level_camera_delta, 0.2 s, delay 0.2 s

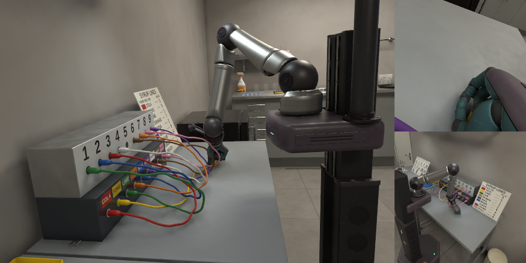R 33 420 1224, -24 96 11, 44 0 90, 0, tips 17 41 106, 19 50 107, 7 45 63, -10 43 56, -22 42 51. Base. Camera 416, -1 21 98, 100 7 0

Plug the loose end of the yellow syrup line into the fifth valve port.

R532481476497522494500t502511494i502492493m500500502r500499502l501499500 B500500500
